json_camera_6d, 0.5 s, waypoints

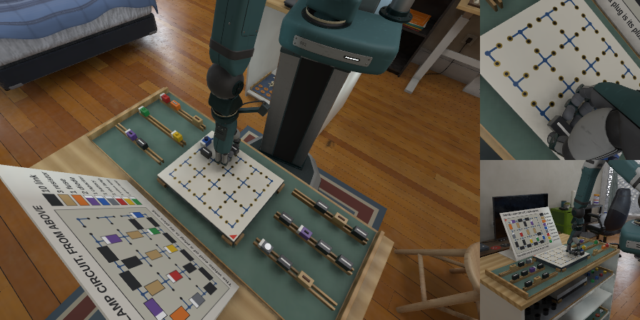R -11 -47 671, 29 5 95, -48 87 11, 11, tips 19 51 120, 23 76 99, 5 77 104. Base. Camera 599, 5 -56 -83
{"arm": {"position": [-0.011, -0.047, 0.671], "rotation": [0.825, 0.491, -0.279, -0.482, 0.870, 0.106], "gripper": 0.011, "thumb": [0.019, 0.051, 0.120], "index": [0.023, 0.076, 0.099], "middle": [0.005, 0.077, 0.104]}, "base": [0.000, 0.000, 0.000]}

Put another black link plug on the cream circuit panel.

{"arm": {"position": [-0.011, -0.044, 0.678], "rotation": [0.824, 0.492, -0.280, -0.483, 0.869, 0.106], "gripper": 0.000, "thumb": [0.020, 0.058, 0.115], "index": [0.023, 0.075, 0.099], "middle": [0.005, 0.076, 0.104]}, "base": [0.000, 0.000, 0.000]}
